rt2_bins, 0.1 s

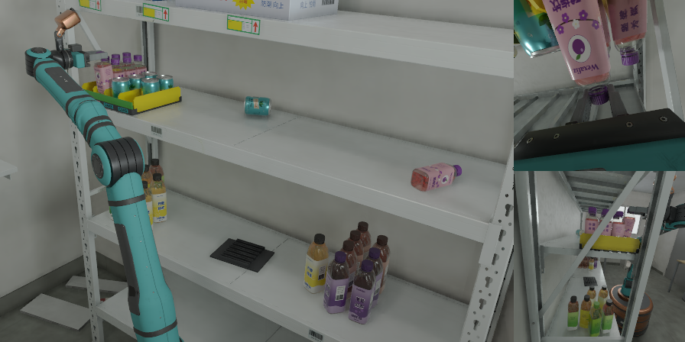R 586 559 688, 92 -38 3, 38 92 2, 30. Base. Camera -874 -624 1043, 85 33 -40, 38 -92 5

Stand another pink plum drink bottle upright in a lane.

0 130 127 124 129 132 128 209 128 128 128
